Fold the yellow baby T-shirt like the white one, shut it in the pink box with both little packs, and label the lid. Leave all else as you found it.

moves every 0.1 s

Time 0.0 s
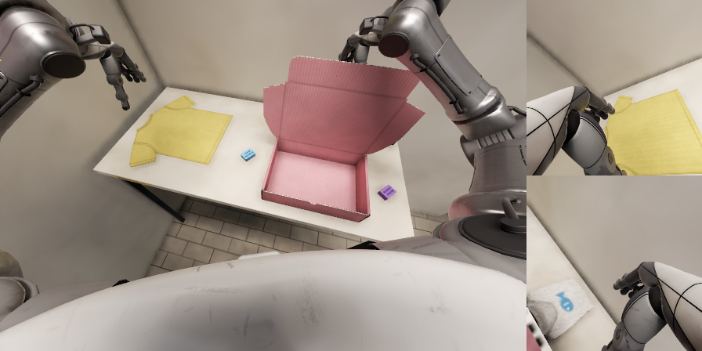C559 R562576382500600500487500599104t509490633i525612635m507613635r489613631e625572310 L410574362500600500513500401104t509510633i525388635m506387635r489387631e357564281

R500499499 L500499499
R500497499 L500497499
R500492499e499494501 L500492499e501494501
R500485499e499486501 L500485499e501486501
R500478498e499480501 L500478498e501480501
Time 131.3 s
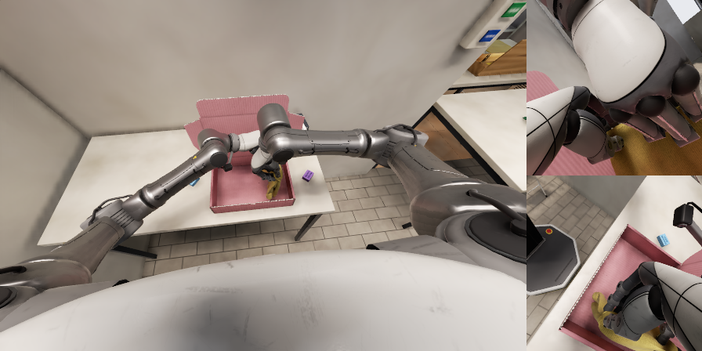C559 R509636331553585503415553495002t517542634i525559635m507560636r489555632e589592327 L506636357550585517420553472003t518453632i526434636m507434637r489443632e397619282

R485510497t504530486 L485510497t502476488
R486509497500501501500t504530486 L486510497t502476488
R486509497t504530486 L486509497500500501500t502476488
R486509497500500502500t504530486 L485509497500500502500t502476489
R485509497t504530486 L485508497500501502500t502476489
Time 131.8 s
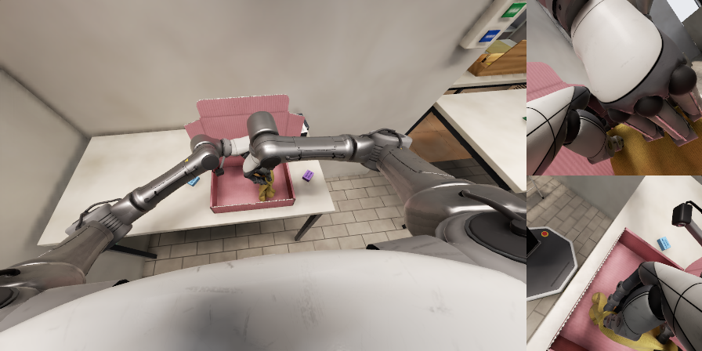C559 R501642330551586502414551496002t517542634i525559635m507560636r489555632e583596327 L497642355549586517419552472003t518453632i526434636m507434637r489443632e392618279

R485508497500500502500t504530486 L486509497t502476488
R486509497500500503500t504530486 L486509498499500502500t502476488
R487510497500500504500t504530486 L487510498499500503500t502476488
R488510497501500504500t504530486 L487510498499500504500t502476488
R488510497500500504500t504530486 L488510497499500504500t502476488
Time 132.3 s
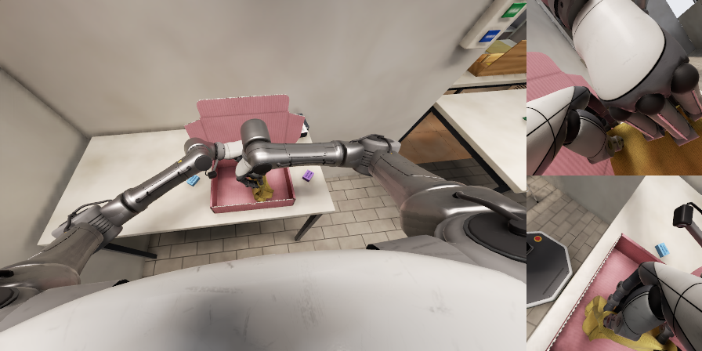C559 R494647329548588502412548496002t517542634i525559635m507560636r489555632e578600325 L491647355545588516417548472003t518453632i526434636m507434637r489443632e387616277

R488511497500500504500t504530486 L488510497499500504500t502476488
R488511497500500504500t504530486 L487511497499500503500t502476488
R488511497500500504500t504530486 L488511498499500503500t502476488
R488511497500500504500t504530486 L488511498499500504500t502476488
R488512498500500504500t504530486 L488511498499500504500t502476488
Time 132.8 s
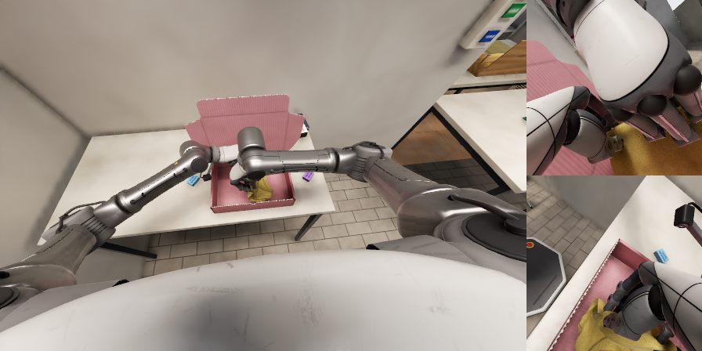C559 R486654329541591502409541495002t517542634i525559635m507560636r489555632e575605323 L483654354539591514414541471003t518453632i526434636m507434637r489443632e384614276

R489511497500500504500t504530486 L488511498499500504500t502476488
R488511497500500504500t504530486 L488511498498500504500t502476488
R488511497501500504500t504530486 L488510497498500504500t502476488
R488511497501500505500t504530486 L488510497499500504500t502476488
R489511497500500506500t504530486 L488511498499500505500t502475488
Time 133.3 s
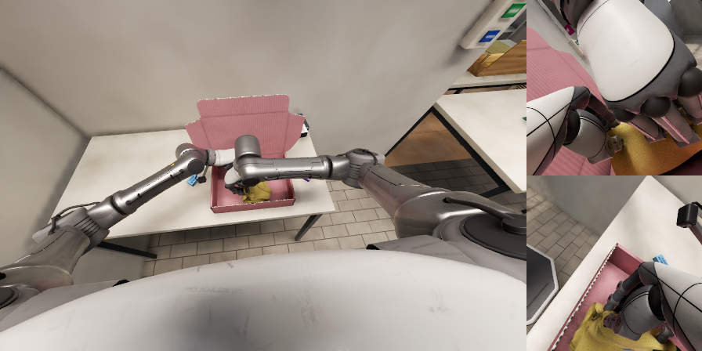C559 R479660328534594502406535495002t517542634i525559635m507560636r489555632e572609320 L476660353533594512411535469003t518453632i526435636m507434637r489443632e382613274

R489511497500500506500t503530486 L488511498498500505500t502475488
R489511498500500505500t503530486 L489510498498500505500t502475488
R488511498500500505500t503530486 L489510498499501505500t503475488
R488511497500500506500t503530486 L488511498499501505500t503475488
R488511497500500506500t503530486 L488511498498500505500t503475488
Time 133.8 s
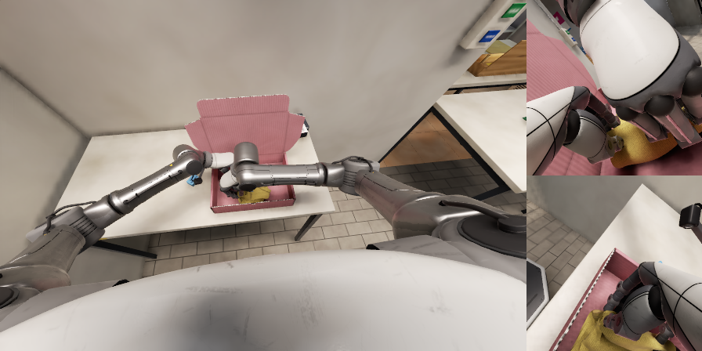C559 R472666327526597501403526495001t517542634i525559635m507561637r489555632e570614316 L469667352525597509409526469003t518454633i526435636m507434637r489443632e380611274

R489511497500500506500t503530486i496482492 L488511498498500505500t503475488m499513494
R492508498t503530486 L491508498499500504500t503475488
R496503498500500502500t503530486 Lt503475488
R499500499t503530486 Lt503475488
Rt503530486 L501499499500500501500t503475488
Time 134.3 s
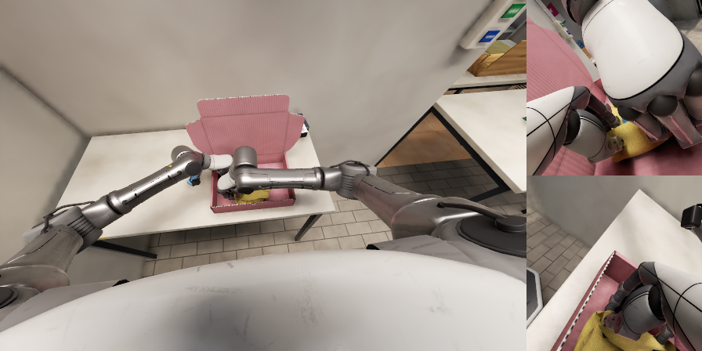C559 R469669326521598501402521495001t517543634i523560636m507560637r489554632e569616314 L466669352521598507408522469003t518454633i526435636m507434637r489443632e379611274

Rt503530486 Lt503475488i496520492
Rt503529486 Lt503475488
Rt503529486 Lt503474488
Rt503530486 Lt503474488
R502499500t503529486 Lt503474488
Rt503529486 Lt503474487m499514494
Rt503529486 Lt503474487
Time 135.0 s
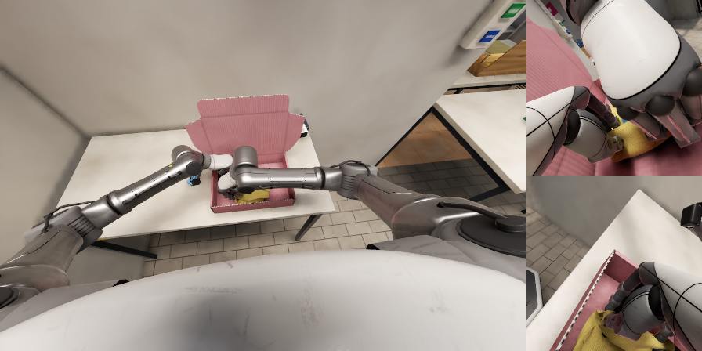C559 R469669327521598501402521495001t517543634i523560636m507560637r489554632e569616314 L466669352520598507407521469003t518454633i525435636m507435637r489443632e379611275

Rt503529486 Lt503474487
Rt503529486 Lt503474487i497521492
R501500499500500501500t503529486 L500500499t503474487
R499501498500500504500t503529486 L498501499499500502500t503474487
R496502498500501506500t503529486 L496502499498500504500t503474487r500501500
R495503498500501507500t503529486 L495502499498500505500t503473487
R496503498500500508500t503529486 L495503499499499505500t503473487
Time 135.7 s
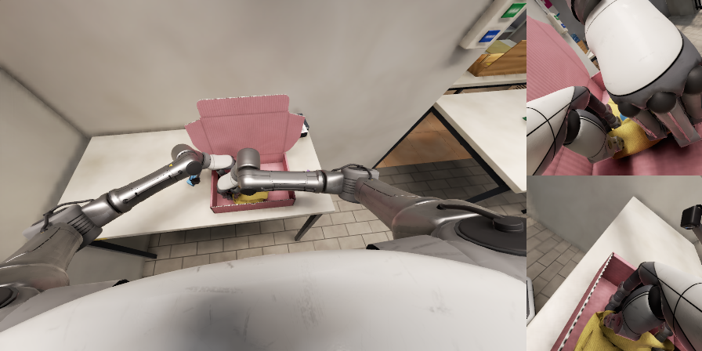C559 R467670326513599500401513495001t517543634i523560636m507560637r489554632e570618312 L464671351515599505407516468003t518454633i527436636m508434637r489444632e379610275

R497503498500500508500t503529486 L495502499499499505500t503473487
R497502498500500508500t503529487 L497501499498500505500t503473487
R498502498500500508500t503529487 L497501500498500505500t503473487
R499501498500500507500t503529487 L498501500498500504500t503473487
R499500499500500506500t502521491i500486494m499492495r500501500 L499500499499500504500t502481491i496515494m499510495r500498500
